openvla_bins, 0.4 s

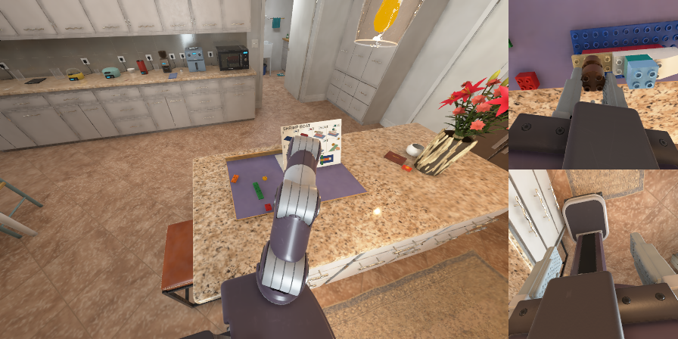R 406 442 297, 0 71 70, 24 68 -69, 94. L 199 104 922, 0 71 71, 100 2 -2, 30. Base. Head 76 45. Camera 1743, 0 -71 -71

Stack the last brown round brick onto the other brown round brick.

128 128 128 128 128 128 255 129 133 134 128 128 128 55 128 128 128 128 128
